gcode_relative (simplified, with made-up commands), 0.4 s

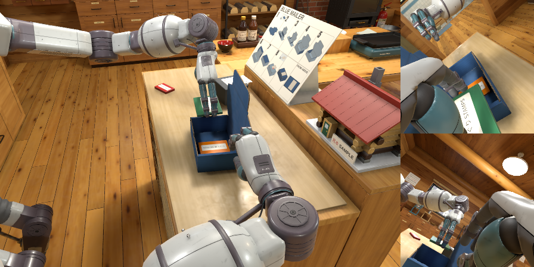R 767 -254 947, 8 82 -57, 6 57 82, 14, tips 21 41 153, 30 75 155, 6 76 155. L 789 95 901, 6 -3 -100, 13 99 -2, 119, tips 21 14 152, 30 -126 155, 6 -127 155. Base. Camera 538 -760 1388, 21 79 -57, 96 -26 -1

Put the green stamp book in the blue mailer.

T1 G91 G1 X0.0 Y0.0 Z0.0 A0.0 B0.0 C0.0 S14.3
T2 G91 G1 X-6.9 Y-67.0 Z-3.7 A-0.5 B-0.1 C0.0 S105.1
